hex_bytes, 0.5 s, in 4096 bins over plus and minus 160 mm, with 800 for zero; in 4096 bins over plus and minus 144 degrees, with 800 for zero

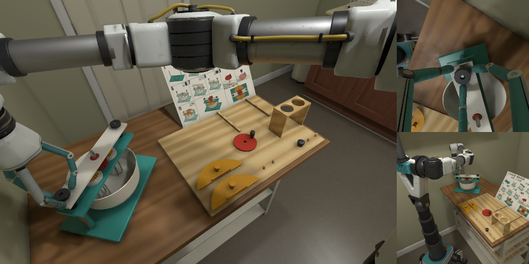R -335 419 240, 0 100 0, -51 0 86, 40, tips 0 -27 200, 23 13 200, -22 13 199. Base. Camera 616, -3 70 72, 100 5 0

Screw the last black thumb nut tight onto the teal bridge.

80280D7FD7FE7FF552D878008657FF7AF7D37FF8477D380B800800800
